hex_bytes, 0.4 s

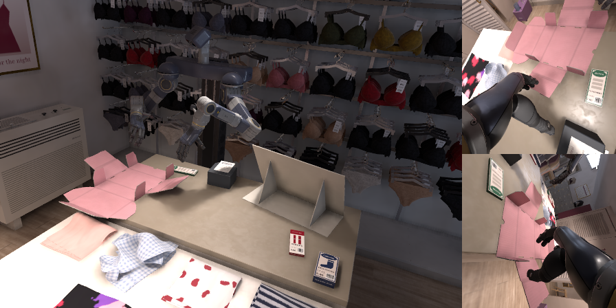R -464 689 1590, -30 87 -40, 61 -15 -78, 66, tips 15 7 124, 24 88 126, 6 87 125, -10 40 66, -21 39 59. L -137 630 1373, 21 95 22, 83 -29 47, 96, tips 15 12 123, 21 -106 124, 4 -106 125, -12 -106 122, -28 -103 103. Base. Camera 820, 3 41 91, 100 -7 0

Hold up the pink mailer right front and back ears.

8F77077FF6916523597E780184580080078E8008007BD801800800800800800800800800800800800800000800800800800800800800800800800800800800800800800800800
